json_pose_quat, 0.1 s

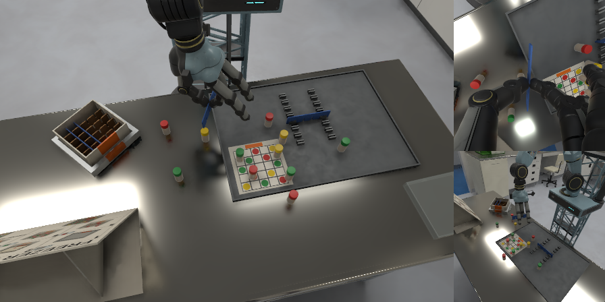R 531 3 1001, 2 15 -99, 29 95 15, 0, tips 0 -12 175, 30 95 176, 0 9 178, -30 98 175. Camera 1022 31 1583, -51 2 -86, 4 100 0
{"arm": {"position": [0.531, 0.003, 1.001], "rotation": [0.003, -0.144, -0.987, -0.075], "gripper": 0.000, "thumb": [0.000, -0.012, 0.175], "index": [0.030, 0.095, 0.176], "middle": [0.000, 0.009, 0.178], "ring": [-0.030, 0.098, 0.175]}}

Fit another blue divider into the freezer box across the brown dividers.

{"arm": {"position": [0.529, -0.045, 1.000], "rotation": [0.012, -0.050, -0.995, -0.083], "thumb": [0.000, -0.007, 0.173], "middle": [0.000, -0.001, 0.173], "ring": [-0.030, 0.098, 0.176]}}
